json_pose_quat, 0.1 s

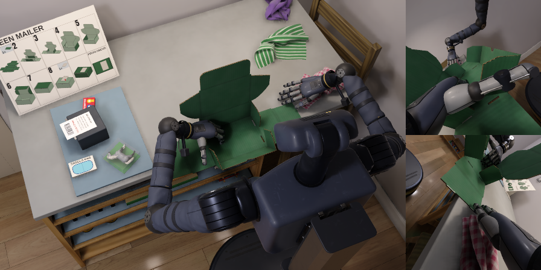R 529 -332 789, 30 -6 -95, 15 99 -1, 30, tips 55 104 74, 27 144 96, 5 153 101, -17 143 101, -40 123 85. L 448 97 810, -6 -26 -96, 3 97 -26, 62, tips 123 -4 33, 21 -80 125, 4 -81 125, -13 -81 121, -33 -82 110. Base. Camera -342 435 2307, 48 -18 -86, -35 -94 0
{"right": {"position": [0.529, -0.332, 0.789], "rotation": [0.155, 0.072, 0.985, -0.019], "gripper": 0.030, "thumb": [0.055, 0.104, 0.074], "index": [0.027, 0.144, 0.096], "middle": [0.005, 0.153, 0.101], "ring": [-0.017, 0.143, 0.101], "little": [-0.040, 0.123, 0.085]}, "left": {"position": [0.448, 0.097, 0.810], "rotation": [0.026, -0.019, -0.991, 0.130], "gripper": 0.062, "thumb": [0.123, -0.004, 0.033], "index": [0.021, -0.080, 0.125], "middle": [0.004, -0.081, 0.125], "ring": [-0.013, -0.081, 0.121], "little": [-0.033, -0.082, 0.110]}, "base": [0.000, 0.000, 0.000]}

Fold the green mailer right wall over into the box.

{"right": {"position": [0.532, -0.333, 0.800], "rotation": [0.154, 0.068, 0.985, -0.023], "gripper": 0.029, "thumb": [0.056, 0.104, 0.074], "index": [0.029, 0.141, 0.099], "ring": [-0.017, 0.145, 0.098], "little": [-0.040, 0.122, 0.085]}, "left": {"position": [0.448, 0.098, 0.803], "rotation": [0.040, -0.018, -0.990, 0.132], "thumb": [0.122, -0.001, 0.031], "middle": [0.004, -0.080, 0.125]}}
